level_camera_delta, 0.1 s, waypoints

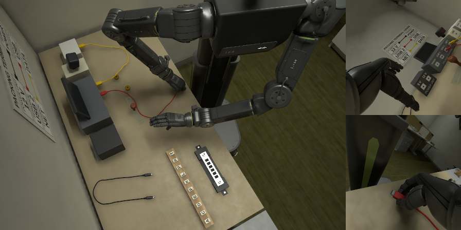R 41 1186 711, 6 99 11, 89 -1 -45, 11, tips 12 28 105, 21 51 105, 6 53 105, -8 34 51, -18 33 46. L -48 1054 443, -72 67 -17, 69 72 -9, 81, tips 13 10 103, 18 -89 104, 3 -90 105, -11 -90 102, -24 -88 86. Base. Camera 1198, 1 91 42, 100 -1 0

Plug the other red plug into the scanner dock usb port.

R500488500500500500489t503523490i497487495m499490496r500500498l500500499 L500500500t500500500i500500500m500500500 B500500500
